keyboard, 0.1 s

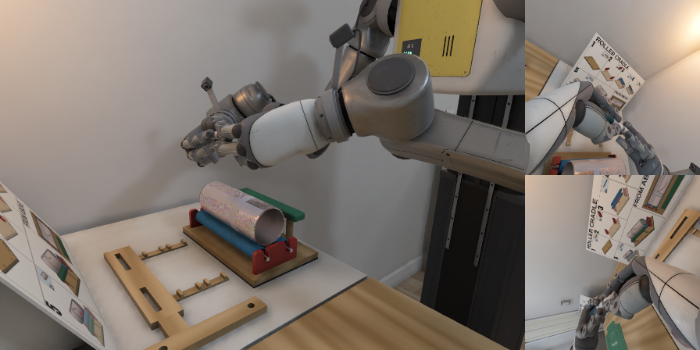R -75 96 550, 43 -23 -87, -67 56 -48, 3, tips 17 39 134, 26 59 135, 7 59 135, -11 46 60. L -46 84 502, -54 20 81, 75 -32 58, 1, tips 17 -41 133, 26 -58 135, 7 -59 136, -11 -47 60. Base. Camera 351, 0 28 96, 100 -1 0

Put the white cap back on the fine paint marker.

R> a1 w2 x3 L> d1 r1 s2 x1
